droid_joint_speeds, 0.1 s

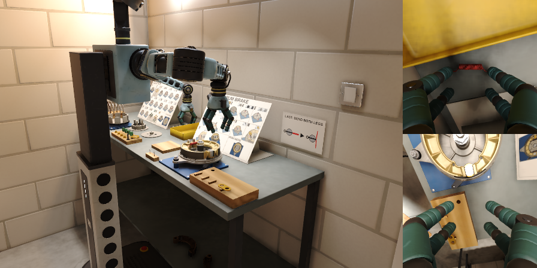R joints 65 100 -73 140 86 -81 51, 303 -336 200, 0 0 -100, 99 -17 0, 45, tips 19 -30 131, 19 30 131, -19 30 131, -19 -30 131. L joints 74 40 -101 58 -90 66 -173, 562 327 38, 0 2 -100, -98 22 0, 49, tips 19 33 131, 19 -33 131, -19 -33 131, -19 32 131. Torso joints 813. Base. Camera -413 -1270 527, 54 79 -29, 83 -56 0

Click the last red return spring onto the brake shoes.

[0.00, 0.00, 0.00, 0.00, 0.00, 0.00, 0.00, 0.60, 0.000, 0.000, 0.000, 0.000, 0.000, 0.000, 0.000, 0.000, 0.000, 0.000, 0.000, 0.000, -0.01, -0.05, -0.03, -0.05, -0.04, 0.01, 0.07, 0.56, 0.000, 0.000, 0.000, 0.000, 0.000, 0.000, 0.000, 0.000, 0.000, 0.000, 0.000, 0.000, 0.000, 0.000, 0.000, 0.00]
